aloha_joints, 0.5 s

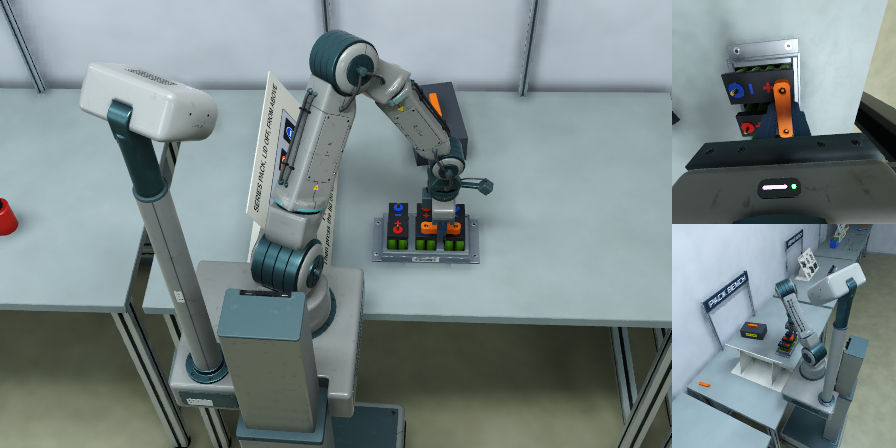R joints 20 33 -31 127 37 28 8, 328 -287 97, 0 0 -100, -100 -3 0, 20. Torso joints 614. Base. Camera -894 -258 1660, 61 10 -79, 10 -99 -5
[0.356, 0.581, -0.542, 2.222, 0.641, 0.492, 0.133, 0.18, 0.614, 0.000, 0.000, 0.000]

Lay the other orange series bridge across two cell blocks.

[0.355, 0.584, -0.540, 2.220, 0.642, 0.491, 0.135, 0.31, 0.614, 0.000, 0.000, 0.000]
